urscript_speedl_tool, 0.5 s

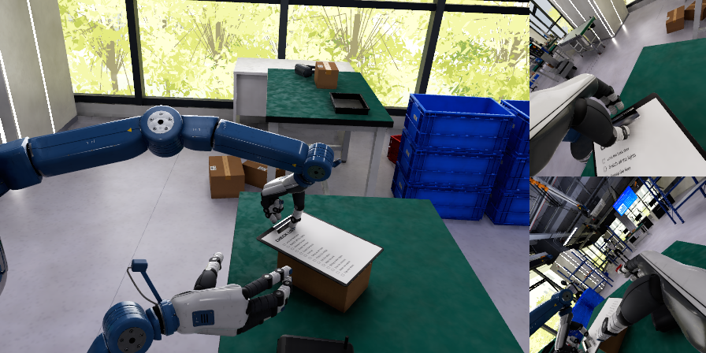R -7 612 739, 43 9 90, 90 -9 -42, 136, tips 21 -15 175, 30 148 177, 6 149 178, -18 150 173, -40 147 146. L 92 768 1164, 3 100 -2, 77 -4 -63, 42, tips 21 -35 177, 34 -99 178, 9 -98 178, -14 -59 87, -31 -57 78. Camera 938, 2 47 88, 100 -4 0

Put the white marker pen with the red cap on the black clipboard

speedl(in_tool([0.001, 0.000, -0.001, 0.00, 0.00, 0.00]), a=5) # right
rq_move(0) # right
set_thumb([0.000, 0.000, 0.000]) # right
set_index([0.000, 0.000, 0.000]) # right
set_middle([0.000, 0.000, 0.000]) # right
set_ring([0.000, 0.000, 0.000]) # right
set_little([0.000, 0.000, 0.000]) # right
speedl(in_tool([0.000, 0.004, -0.115, 0.00, 0.00, 0.00]), a=5) # left
rq_move(151) # left
set_thumb([0.001, 0.012, 0.000]) # left
set_index([0.000, -0.013, 0.000]) # left
set_middle([0.001, -0.014, 0.000]) # left
set_ring([0.000, 0.000, 0.003]) # left
set_little([0.002, -0.001, 0.004]) # left
